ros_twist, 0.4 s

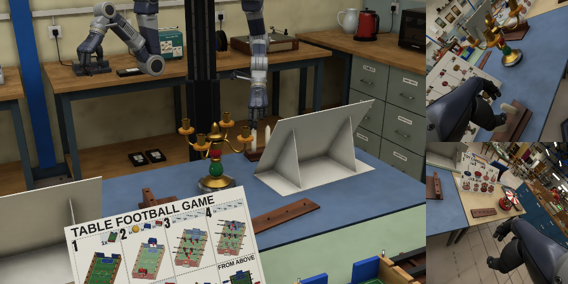R 302 -400 367, 0 0 -100, 88 -47 0, 44, tips 15 17 124, 24 76 125, 6 76 125, -10 41 66, -21 39 60. L 332 207 145, 0 1 -100, -99 13 0, 38, tips 15 -20 124, 24 -73 125, 6 -74 126, -10 -40 66, -21 -39 59. Base. Camera 2085 65 811, -92 -1 -39, 0 100 -3

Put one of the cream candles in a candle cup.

right_twist: {linear: {x: 0.000, y: 0.000, z: 0.000}, angular: {x: 0.00, y: 0.00, z: 0.00}}
right_gripper: {position: 0.043}
right_thumb: {thumb_x: 0.000, thumb_y: 0.000, thumb_z: 0.000}
right_index: {index_x: 0.000, index_y: 0.000, index_z: 0.000}
right_middle: {middle_x: 0.000, middle_y: 0.000, middle_z: 0.000}
right_ring: {ring_x: 0.000, ring_y: 0.000, ring_z: 0.000}
right_little: {little_x: 0.000, little_y: 0.000, little_z: 0.000}
left_twist: {linear: {x: 0.000, y: 0.001, z: -0.077}, angular: {x: -0.03, y: -0.01, z: 0.00}}
left_gripper: {position: 0.038}
left_thumb: {thumb_x: 0.000, thumb_y: 0.000, thumb_z: 0.000}
left_index: {index_x: 0.000, index_y: 0.000, index_z: 0.000}
left_middle: {middle_x: 0.000, middle_y: 0.000, middle_z: 0.000}
left_ring: {ring_x: 0.000, ring_y: 0.000, ring_z: 0.000}
left_little: {little_x: 0.000, little_y: 0.000, little_z: 0.000}
cmd_vel: {linear: {x: 0.000, y: 0.000}, angular: {z: 0.000}}
